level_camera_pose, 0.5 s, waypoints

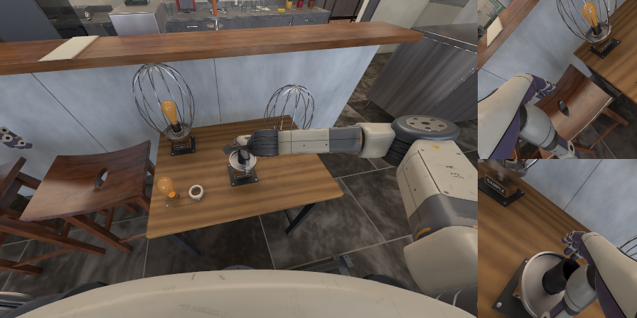R 9 495 410, -12 99 4, -27 -7 96, 96, tips 17 -28 114, 21 119 117, 4 104 123, -13 100 122, -28 114 95. L -501 266 200, 0 100 0, 2 0 -100, 96, tips 15 12 123, 21 -106 124, 4 -106 125, -13 -107 122, -28 -104 102. Base. Head -1 51. Camera 602, 0 78 63, 100 0 0
R502624352488599504473493596096t500500500i500500500m500500500r500500500l500500500 L375567300500600500502500400096t500500500i500500500m500500500r500500500l500500500 B500500500 E500500

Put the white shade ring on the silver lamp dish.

R490612346492600503471494596096t498502501i500499499m500516493r500520492l500502498 L375566300
